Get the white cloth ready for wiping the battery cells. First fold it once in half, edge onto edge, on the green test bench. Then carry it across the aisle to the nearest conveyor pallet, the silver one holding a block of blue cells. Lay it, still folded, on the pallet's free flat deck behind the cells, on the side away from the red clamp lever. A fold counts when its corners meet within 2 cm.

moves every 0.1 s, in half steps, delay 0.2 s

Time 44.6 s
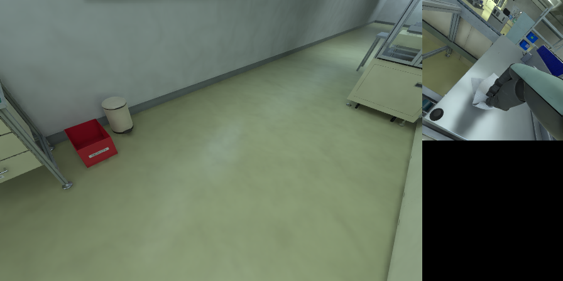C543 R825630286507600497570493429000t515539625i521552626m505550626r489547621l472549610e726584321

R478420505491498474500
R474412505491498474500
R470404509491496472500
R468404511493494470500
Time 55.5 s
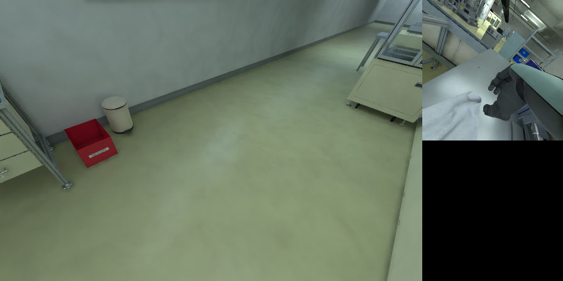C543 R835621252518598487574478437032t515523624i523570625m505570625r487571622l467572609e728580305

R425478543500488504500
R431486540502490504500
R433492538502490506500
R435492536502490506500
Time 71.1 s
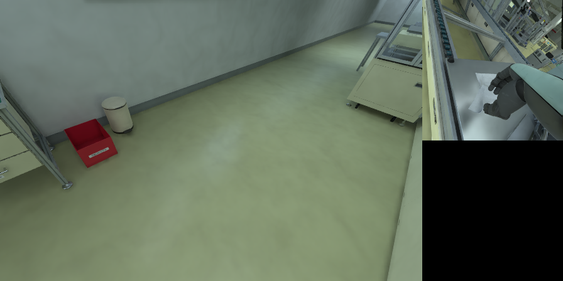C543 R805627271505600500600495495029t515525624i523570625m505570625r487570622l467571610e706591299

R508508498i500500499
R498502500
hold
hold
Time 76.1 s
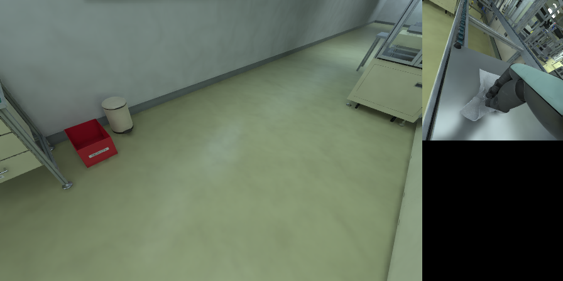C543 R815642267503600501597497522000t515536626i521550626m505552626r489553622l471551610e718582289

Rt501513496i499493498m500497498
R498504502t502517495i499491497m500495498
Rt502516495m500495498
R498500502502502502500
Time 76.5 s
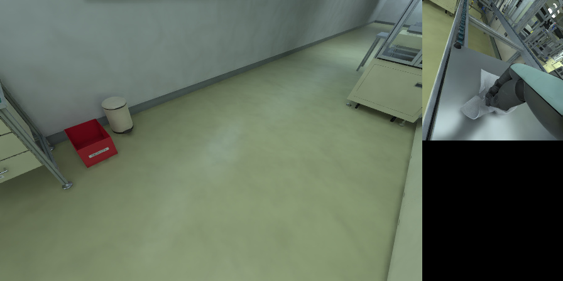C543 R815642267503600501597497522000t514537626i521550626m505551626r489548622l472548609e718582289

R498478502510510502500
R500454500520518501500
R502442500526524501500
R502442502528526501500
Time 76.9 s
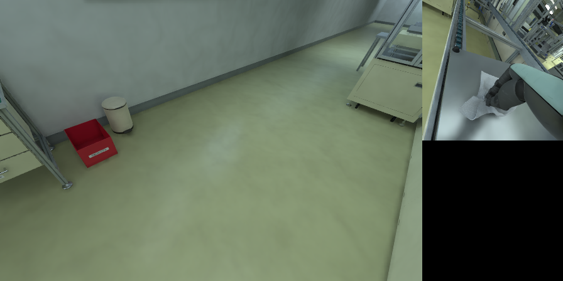C543 R814639267502600506599497517000t514537626i521549625m505550626r489547622l472548609e718582288

R500446506526524499500
R500448506524524497500
R502450510524526495500
R504454512524526495500
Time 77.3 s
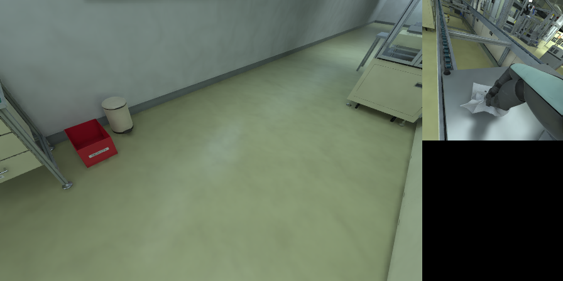C543 R815628269505597523600495499000t514537626i521549625m505550626r489547622l472548609e718580285

R504456514524526493500
R505456516524528491500
R503458520522528489500
R503456522520528489500
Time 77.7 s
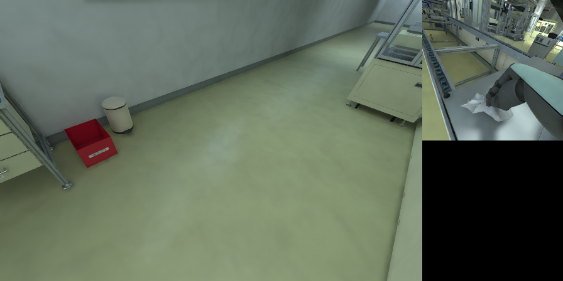C543 R816615272517590540597492475000t513538626i520548625m505550626r489547622l472548609e715582286

R501454522518528489500
R501452522518528487500
R495448526516528485500
R489442530514530486500
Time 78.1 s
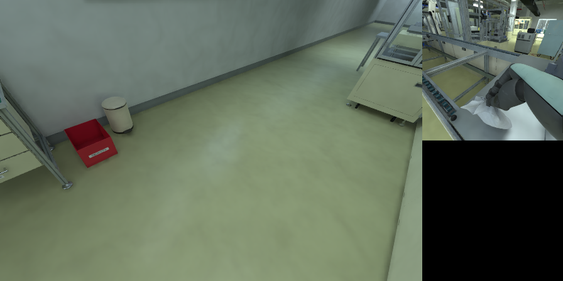C543 R817605277534582547588490453000t513538626i520548625m505550626r489547622l472548609e710587291

R485440535512530486500
R485442535510528486500
R489466522506516492500
R496490506
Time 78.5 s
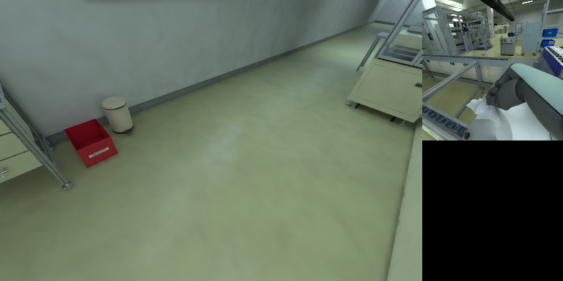C543 R815591284553572544573486433000t514540625i520546624m505550626r489547622l472548609e703593301

hold
R502500500500500500500
R500502502
hold
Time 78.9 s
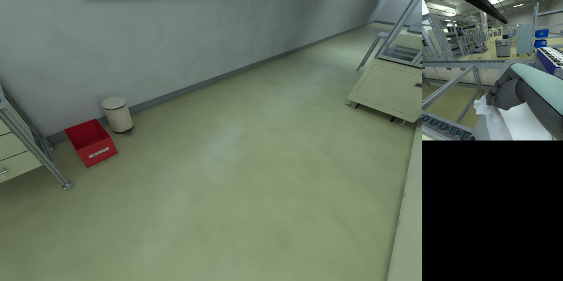C543 R814588285557570543570486430000t513540625i520546624m505550626r489547622l472548609e700594304

R500500500
hold
hold
hold
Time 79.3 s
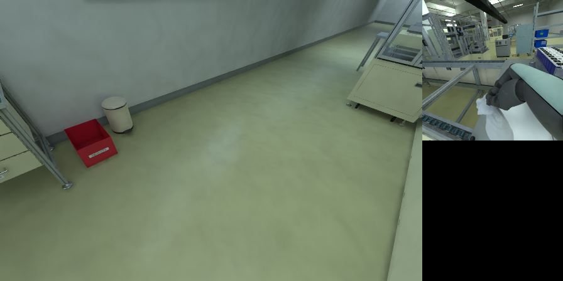C543 R815588286557570543570486430000t513540625i520546624m505550626r489547622l472548609e700594304

hold
hold
hold
hold
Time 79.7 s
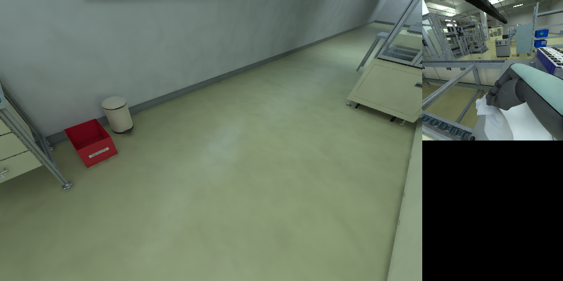C543 R815588286557570543570486430000t513540625i520546624m505550626r489547622l472548609e700594304

R506498494488502508500
R512494488477504517500
R516490487477506517500
R512494490479506515500
R510494492480504513500
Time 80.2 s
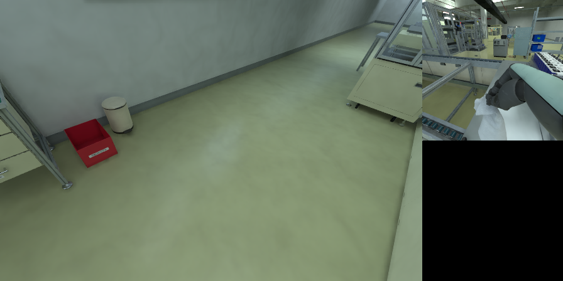C543 R816588284553577535570484430000t513540625i520546624m505550626r489547622l472548609e703593304

R508494494484502509500
R504496494490502506500
R502498494492504506500
R506494492490504504500
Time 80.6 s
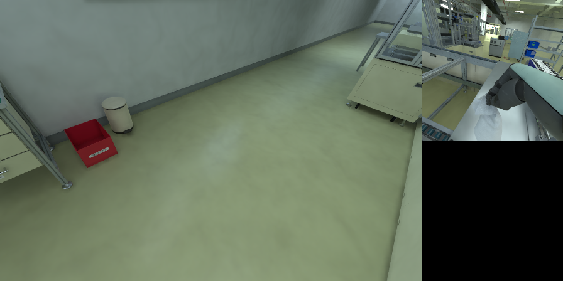C543 R818587282546586523569481431000t513540625i520546624m505550626r489547622l472548609e707593308

R506498492490502506500
R502504492490502508500
R504502494490502508500
R506502496488504508500
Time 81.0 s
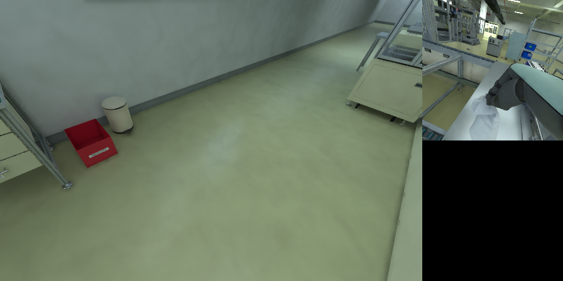C543 R819586280542589516569480431000t513540625i520546624m505550626r489547622l472548609e712591312

R508502492486504510500
R508502494484504511500
R512498490481506515500
R514498490477508519500
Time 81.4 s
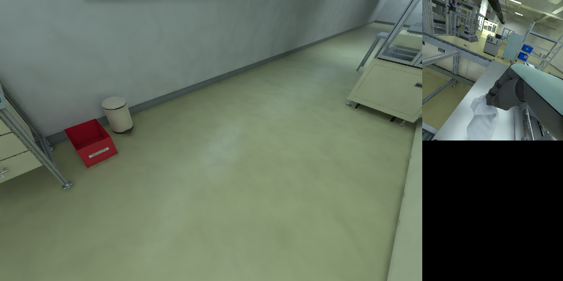C543 R820586279536593507569478431000t513539625i520546624m505550626r489547622l472548609e721587316

R512496494482506513500
R502500496492502506500
hold
hold
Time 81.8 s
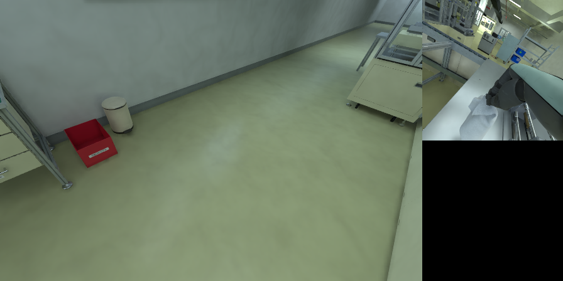C543 R821586277527596494568476431000t513539625i520546624m505550626r489547622l472548609e731580319

hold
hold
R500542498
R500570500
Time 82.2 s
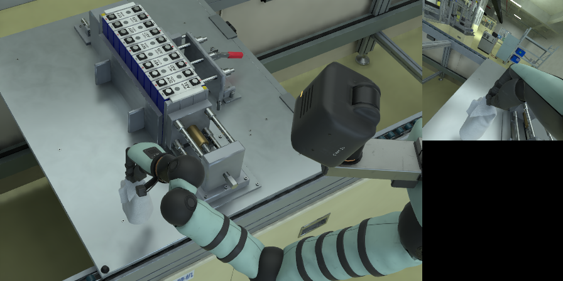C550 R487807470475596513449476582000t513539625i520546624m505550626r489547622l472548609e564800409

R506506498
R498426501
R492474500
R501568498
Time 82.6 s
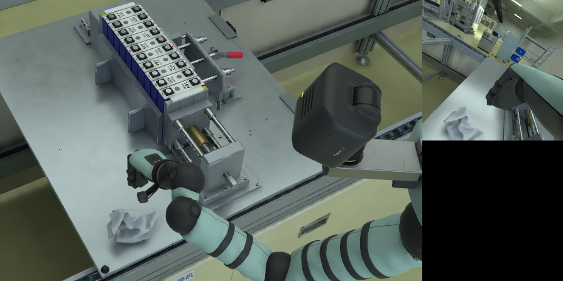C550 R487810470475596513449476582000t512540625i520546624m505549626r489547622l472548609e569804408

R510538497t502503499i500504501m500502500r500503500l499504500
R499438502
R490428501r500503500
R499488498t502505499
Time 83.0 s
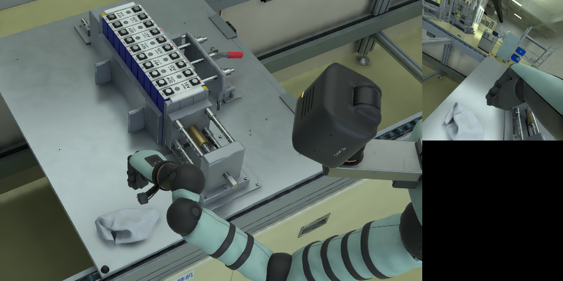C550 R488814470476596513449476582000t513540625i520547624m505549626r489548622l471549609e569804408

R507520496m500499500
hold
hold
Rt502503499i500503501
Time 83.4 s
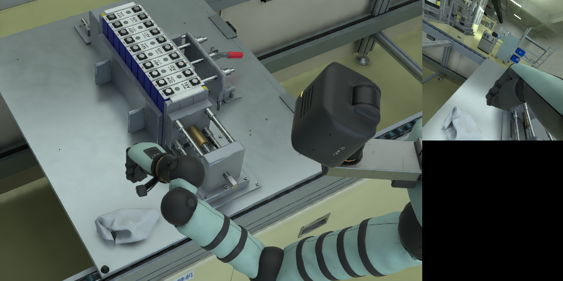C550 R487807470476596513449476582000t513539625i520548625m505551626r489551622l471552609e564800409

hold
hold
Rt502504499i500502500
hold
R516510498499496498500t502503499i500504501m500501499r500501500l500501501
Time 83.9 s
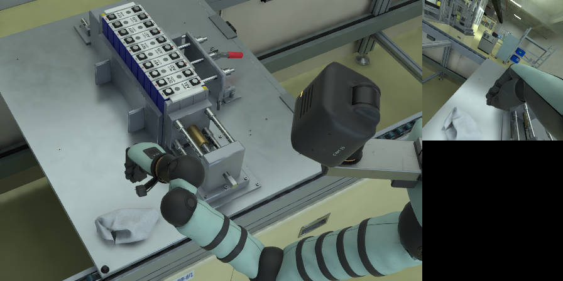C550 R487807470475596513449476582000t513540625i521549625m505550626r489551622l471552609e564800409

R549532489498486494500t501496500i501511502m500508500r499508500l498507501
R576552482499480490500t501487499i502518501m500514500r499511500l498511501
R584558480499478488500t501484499i502520500m500514499r499514500l497513500
R579556479499476488500i501514500m500512500
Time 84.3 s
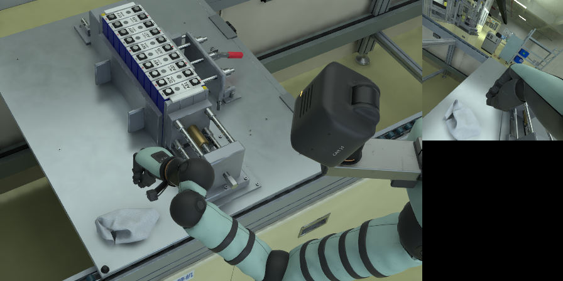C550 R494812469478597511442478579001t514538625i521553626m505555625r488556622l470557610e569804409

R577558479499476488500t501495500i501506499r499508500l499507499
R563552481499482488500
R536530488500490492500
R514512496499494498500l500501500
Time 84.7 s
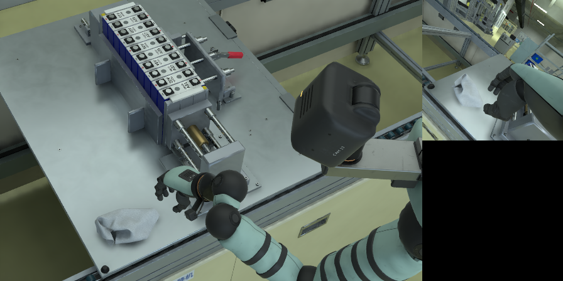C550 R512825464486599507428485567031t515524624i522569626m505570625r487569622l467569609e586814406

R512510497499496498500
R514512496499496498500
R510508497499496498500
R514510496e533510491
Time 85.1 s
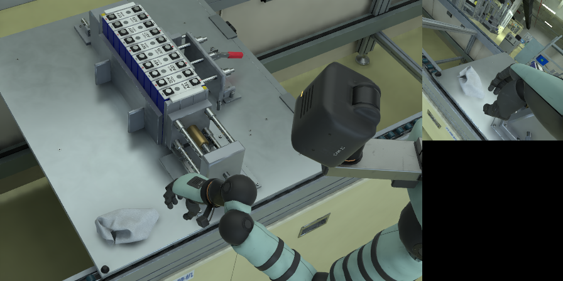C550 R516828462488599506424487564031t515524624i522569625m505570625r487570622l467570609e594817404

R510508497502496499500e539510490
R512508497501496498500e535508491
R511506495499496498500e533506491
R509504495e533508493
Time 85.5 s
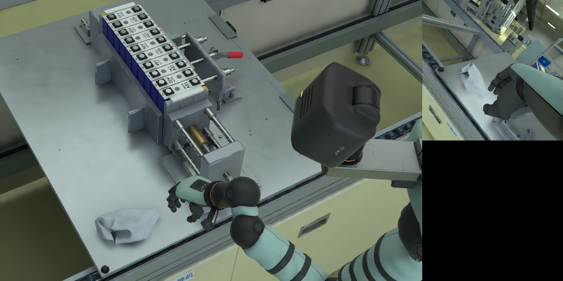C550 R519831462490599507422488561031t515524624i522569625m505570625r487570622l467570609e601819402

R510504497502498499500e531508494
R511508493502496499500e530506494
R510510489499496498500e524504496
R506506492
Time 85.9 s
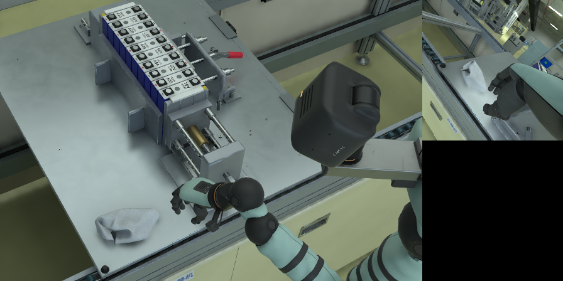C550 R521832462491599507420489560031t515524624i522569625m505570625r487570622l467570609e608820401

hold
R497500497
hold
hold
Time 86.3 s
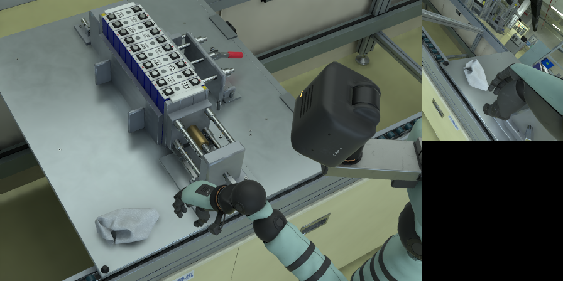C550 R522833460492599506420490559031t515524624i522569625m505570625r487570622l467570609e611820400

R490498503
R484498502501502502500e480498503
R487504497500504500500e473496499
R489510490e473496499
R490512494499502498500e478496502
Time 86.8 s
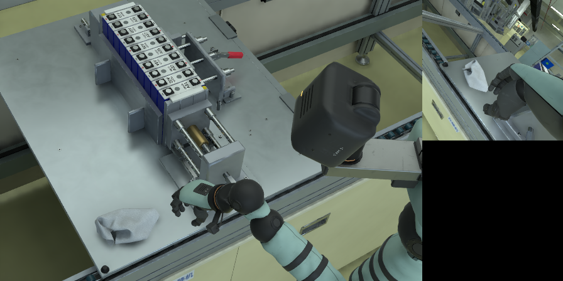C550 R520833461491599506420489559031t515524624i522569625m505570625r487570622l467570609e609820400

R489510499499502498500e478496504
R487508499
R485506498500504500500
R489506499
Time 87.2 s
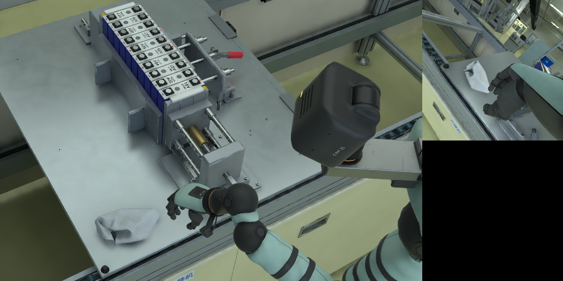C550 R518834459492599506421490560031t515524624i522569625m505570625r487570622l467570609e604819401

R487504497500502500500
R489506497
R485504498500502500500
R476508494499506498500
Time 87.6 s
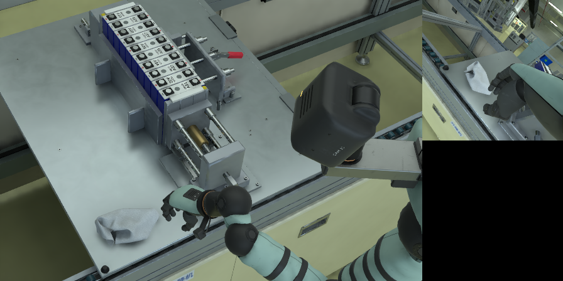C550 R515836459492600506422490562031t515524624i522569625m505570625r487570622l467570609e601819401

R447520487499510498500
R423528483499514498500
R419530482499516498500
R416528481499516498500
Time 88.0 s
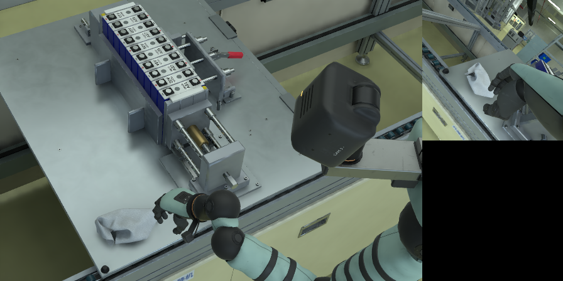C550 R508838457493600506425491566031t515524624i522569625m505570625r487570622l467570609e594817401

R418530480498516499500
R431524483498512501500
R464512491500506500500
hold
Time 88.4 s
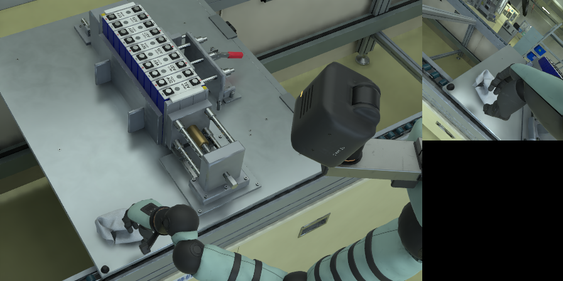C550 R490845453496600505434493575031t515524624i522569625m505570625r487570622l467570609e579811401

hold
hold
R504500515500488500500
R510498528500474500500
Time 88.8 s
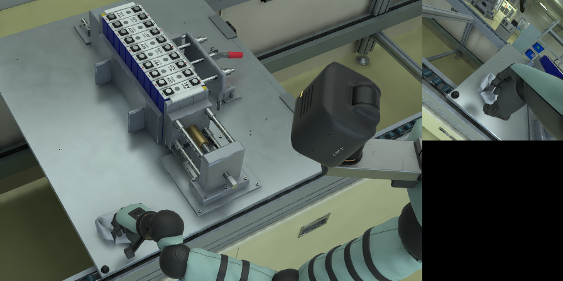C550 R485847452496600505436493577031t515524624i522569625m505570625r487570622l467570609e576809401

R516498535498470501500
R512498530498472501500
R512498528498474499500
R511500526498474499500
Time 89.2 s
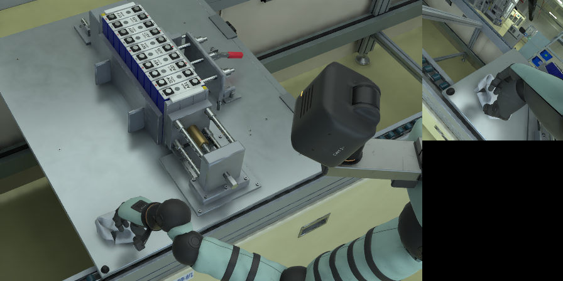C550 R487847457496600504425494566031t515524624i522569625m505570625r487570622l467570609e582812405

R511500526500474500500
R511500524500474500500
R511500524498474501500
R511500526498472499500
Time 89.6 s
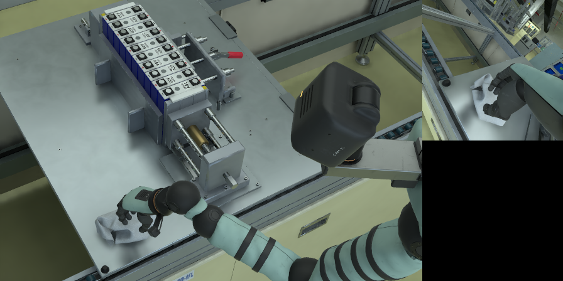C550 R489846463496600503413495550031t515524624i522569625m505570625r487570622l467570609e587813411

R513502526498470499500
R512504528498466499500
R514508529497464497500
R512512530497464497500
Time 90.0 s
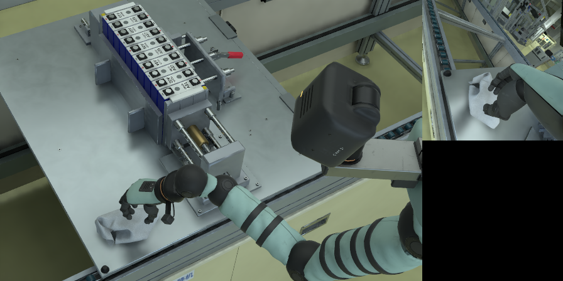C550 R491847468497600502405496530031t515524624i522569625m505570625r487570622l467570609e587810421

R511516526498464499500
R511518524498468499500
R509520518499476498500
R505522509500484500500
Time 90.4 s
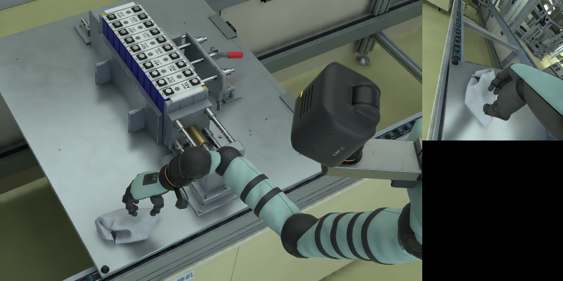C550 R494849474499600500400499503031t515524624i522569625m505570625r487570622l467570609e584803434

R503528503
R501536504500498500500
R500538500
R499532498
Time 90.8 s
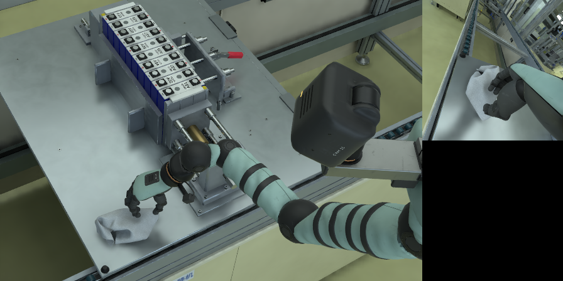C550 R496854477499600500401499490031t515524624i522569625m505570625r487570622l467570609e583799439

R502526499
R500520500
R498512501
hold
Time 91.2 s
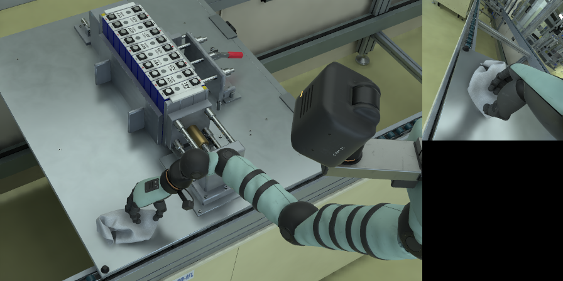C550 R496862477499600500401499489031t515524624i522569625m505570625r487570622l467570609e583800438

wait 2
R500502500
hold
R500502500500502500500
Ri500501500
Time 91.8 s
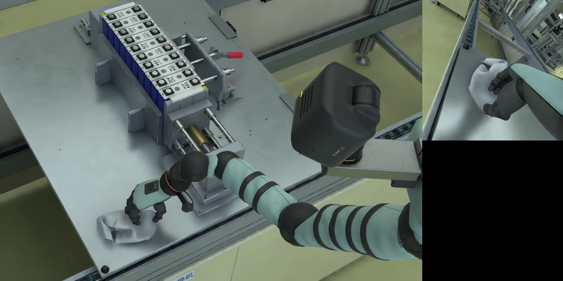C550 R496864477499600500401499490030t515524624i522569625m505570625r487570622l467570609e583800438

R499502498499504498500
R500502500499506498500
R499502498500506500500
R499502498500506500500
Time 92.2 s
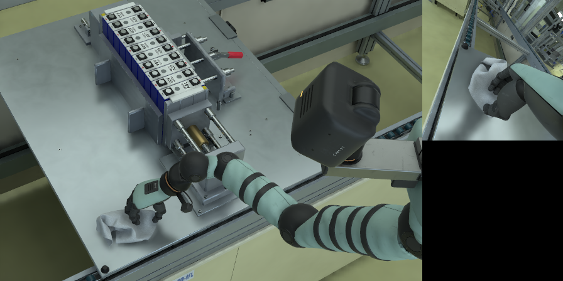C550 R495864477499600500400499492031t515524624i523570625m505570625r487570622l467570609e583801437

R499502498500506500500
R498502499500508500500
R498502499500510500500
R498502499500510500500
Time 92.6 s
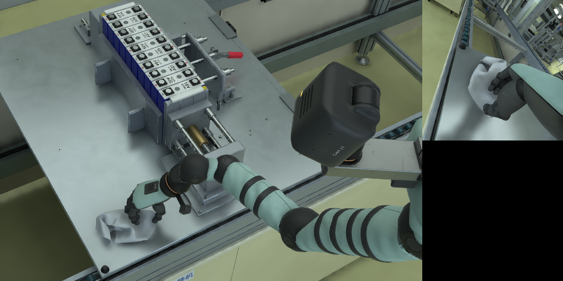C550 R495864477499600500400499497031t515524624i523570625m505570625r487570622l467570609e584802436

R498502499500512500500
R498502499500514500500
R498500499500514500500
R498502499500514500500
